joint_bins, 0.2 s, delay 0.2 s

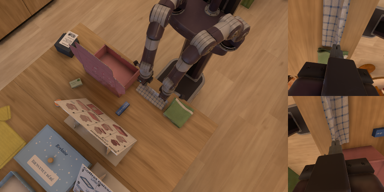R joints -16 57 9 91 0 23 -74, 475 -69 71, 0 0 -100, 100 0 0, 2. L joints -14 49 25 82 0 24 -76, 474 88 70, 0 0 -100, -100 0 0, 2. Torso joints 809. Base. Camera 968 264 1355, -31 -20 -93, -63 78 4

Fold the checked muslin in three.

127 128 132 132 128 119 129 1 127 128 132 132 128 120 129 0 128 128 128 128
